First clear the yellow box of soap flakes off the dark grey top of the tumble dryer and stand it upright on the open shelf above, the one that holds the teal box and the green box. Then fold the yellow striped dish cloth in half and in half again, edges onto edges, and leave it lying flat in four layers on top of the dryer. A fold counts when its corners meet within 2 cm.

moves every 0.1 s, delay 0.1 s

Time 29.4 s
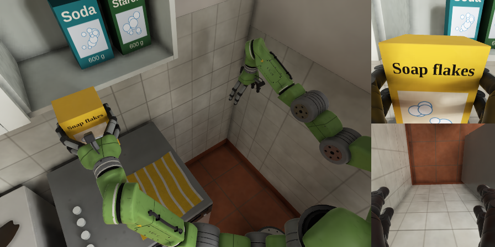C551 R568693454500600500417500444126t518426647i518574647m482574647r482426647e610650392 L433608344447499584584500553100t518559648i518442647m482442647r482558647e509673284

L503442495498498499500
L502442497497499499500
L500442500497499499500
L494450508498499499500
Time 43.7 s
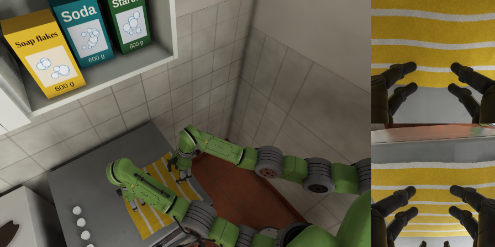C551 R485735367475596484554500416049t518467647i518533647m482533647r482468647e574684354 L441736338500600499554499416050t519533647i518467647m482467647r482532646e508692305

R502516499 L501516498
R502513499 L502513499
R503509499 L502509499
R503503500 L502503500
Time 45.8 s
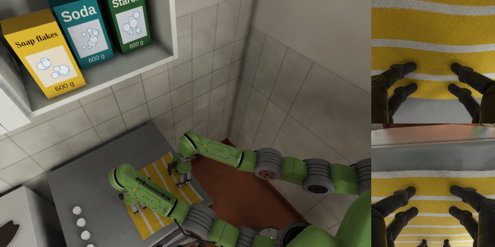C551 R484743367475596484554500416049t518467647i518533647m482533647r482468647e574688354 L440745338500600500554500416050t519533647i518467646m482467646r482532646e509698305

hold
hold
Lt500495500i500505500m500505500r500496500
hold
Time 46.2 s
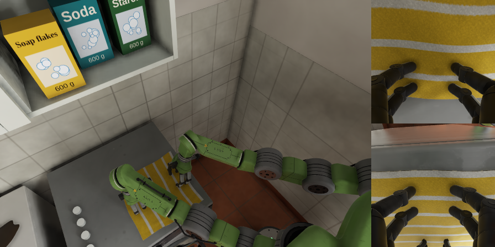C551 R484743367475596484554500416049t518467647i518533647m482533647r482468647e574687354 L440745338500600500554500416050t519533647i518467646m482467646r482532646e509699305

Lt500495500r500496500
L502503499t500495500i500504500m500505500r500496500
Li500504500r500496500
Lt500499500i500501500m500501500r500499500
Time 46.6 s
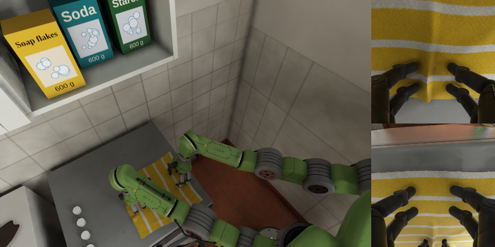C551 R484743367475596484554500416049t518467647i518533647m482533647r482468647e574687354 L440745338500600500554500416039t519527647i518472646m482473646r482528646e508699305

Lt500487496i500518495m500518495r500482495
Lt500477491i500533487m500533487r500468487
Lt500468484i500543476m500543476r500457476
Lt500474487i500534480m500534479r500466480
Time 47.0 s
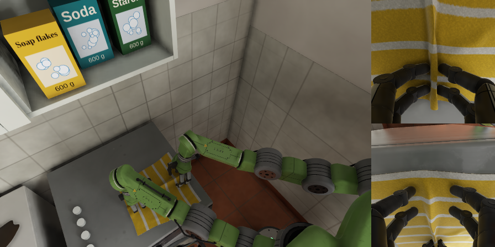C551 R484743367475596484554500416049t518467647i518533647m482533647r482468647e574687354 L440746338500600499554499416000t519510641i518494639m482493640r482508640e508699305

L502499500t500479490i500527485m500529483r500471483
L502501500t500481491i500526486m500528484r500472485
L502502500t500482491i500524487m500526486r500474486
L502504499t500485493i500520490m500522489r500478489
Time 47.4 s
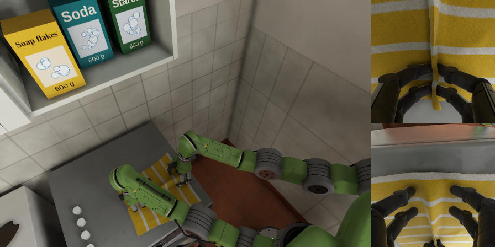C551 R484743366475596484554500416049t518467647i518533647m482533647r482468647e574688354 L440746338500600500554500416000t519509642i518494641m482493641r482508641e509699305

Lt500489496i500515494m500517493r500483493
L502504500t500492498i500511497m500513495r500488496
L502504500t500483492i500522488m500524486r500476487
L502504500t500475485i500533478m500535476r500466476
Lt500474484i500534477m500536475r500465475
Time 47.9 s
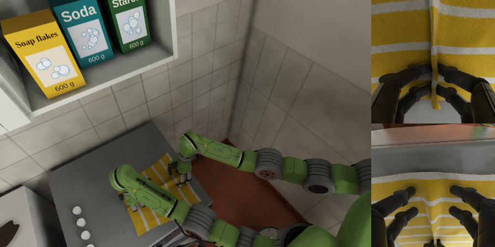C551 R485743366475596484554500416049t518467647i518533647m482533647r482468647e574687354 L440745338500600500554500416000t519509643i518493642m482492643r482508643e508699305

hold
L502504499m500536475
hold
Lt500474484i500534476
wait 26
R502500500
R502502500
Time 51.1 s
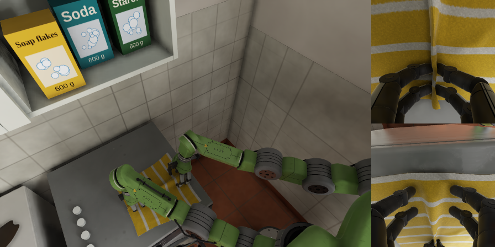C551 R485743367475596484554500416049t518467647i518533647m482533647r482468647e574687354 L440745338500600500554500416000t519508643i518493642m482493643r482507643e508699305

R502503499
R502503499
R502504499
hold
hold
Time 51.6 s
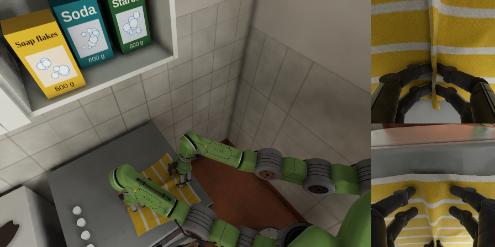C551 R485743366475596484554500416049t518467647i518532646m482533647r482468647e574688354 L440745338500600500554500416000t519508643i518493642m482493643r482507643e508699305

Rt500501500m500499500r500501500
Rt500505500i500496501m500495500r500505500
hold
Rt500505500m500495500r500505500
R501503500t500505500i500495500m500495500r500504500
Ri500495500
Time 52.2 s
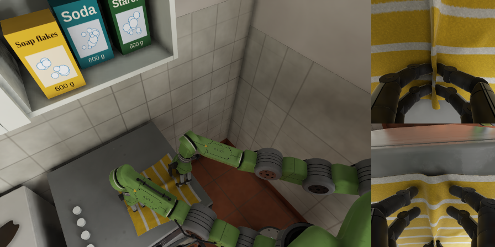C551 R485743366475596484554500416043t518472647i518531647m482528647r482472647e574688354 L440745338500600500554500416000t519508643i518493642m482493643r482507643e508699305

R501503500500499501500
Ri500495500
R502504501500500500500t500507498i500491498m500491498r500509498
Rt500517494i500477493m500477492r500523492
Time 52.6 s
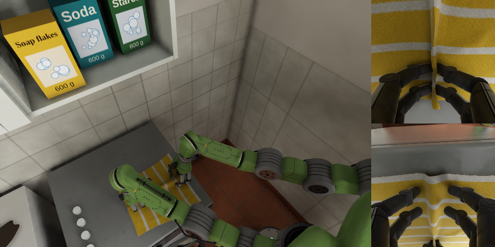C551 R485743366475595484554500416038t518475647i518529647m482525647r482475647e574688354 L440745338500600500554500416000t519508643i518493642m482493643r482507643e508699305

R501503500t500520492i500472490m500473489r500527489
Rt500525489i500465483m500467482r500533482
R501500500t500519491i500474487m500473485r500527485
R502501500t500512496i500484494m500480491r500520491
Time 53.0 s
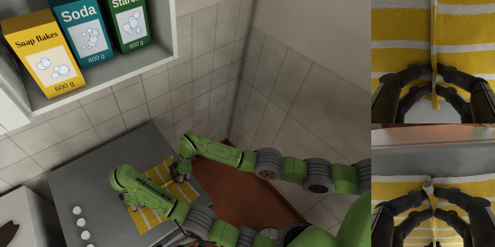C551 R485744366475596484554500416000t518492641i518508640m482507641r482492641e574688354 L440745338500600500554500416000t519508643i518493642m482493643r482508643e508699305

R502502500t500506499i500492498m500488496r500513496
R502503500t500501501i500499501m500496500r500505500
Ri500499501
Rt500500501i500500501m500496500r500504500
Ri500500501m500497500r500503500
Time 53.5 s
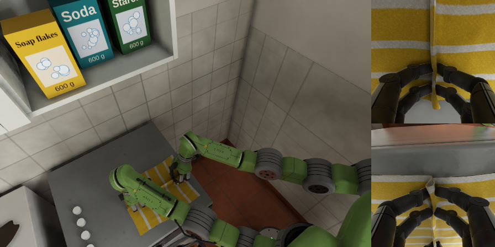C551 R484744367475595484554500416000t518493643i518510643m482508644r482492644e574688354 L440745338500600500554500416000t519508643i518493642m482493643r482507643e508699305

Rt500507498i500489496m500486494r500514494
Rt500517491i500475486m500472483r500528483
Rt500525484i500464475m500461471r500538471
Rt500526484r500539471
hold
hold
Rt500525483i500464475
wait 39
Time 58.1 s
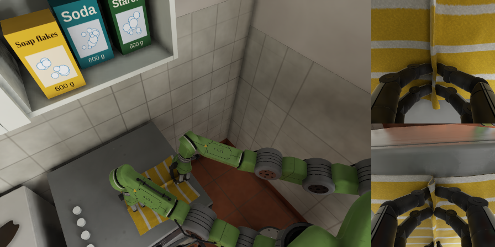C551 R484744367475596484554501416000t518495643i518509643m482507644r482492644e574688354 L440745338500600500554500416000t519508643i518493642m482493643r482507643e508699305

hold
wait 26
R502494500501500501500 L501494501501500501500
R501483501503500502500 L500483502503500502500
R499469503505500504500t500523485i500466478m500464474r500536474 L499470504504500503500r500464475
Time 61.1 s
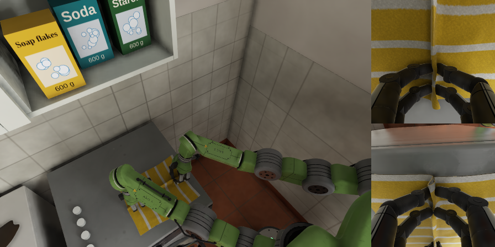C551 R484743367474596486554502416000t518494643i518509643m482507644r482492644e574688354 L440744338499600501554501416000t519508643i518493642m482493643r482508643e508699305

R499463504506500505500t500518490i500474485m500471482r500530482 L499462504504499503500
R498461507507500505500t500512495i500482492m500479489r500522489 L498460507505500503500m500536474
R496463510507500504500t500509496i500485494m500483492r500518491 L495462510506500503500
R493465513508500505500t500510495m500482491 L492465513506500504500
